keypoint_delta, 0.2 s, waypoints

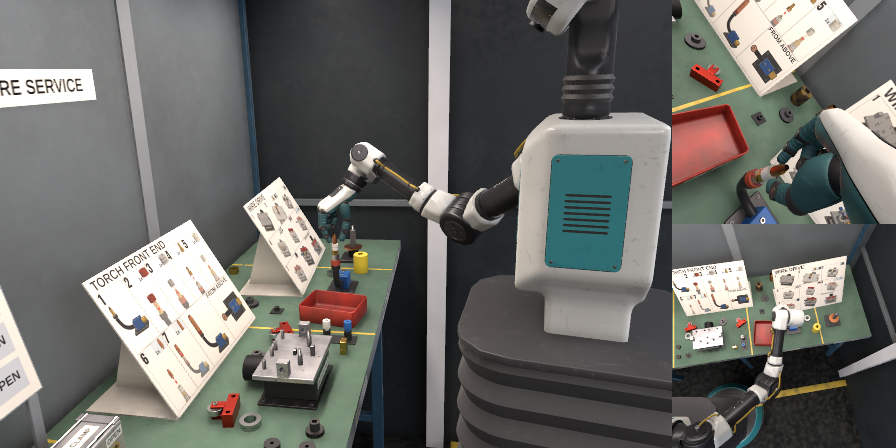R -19 418 1358, 1 100 1, -97 2 -25, 9, tips 16 30 125, 15 64 125, 6 43 74, -10 40 66, -22 39 59. Base. Camera 600, -1 27 96, 100 4 0

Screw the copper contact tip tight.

R499499502491501505507500490t500500500i500500500m500500500r500500500l500500500 B500500500
